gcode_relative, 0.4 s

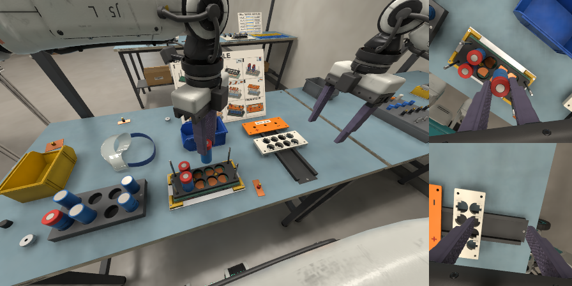R 379 -444 150, 0 0 -100, -100 0 0, 92. L 403 -75 156, 0 1 -100, 71 -71 -1, 31. Base. Camera 148 -23 426, 67 -20 -71, -28 -96 0

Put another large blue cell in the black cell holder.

T2 G91 G1 X-2.0 Y-3.4 Z-41.8 A0.0 B0.0 C0.0 S21.5
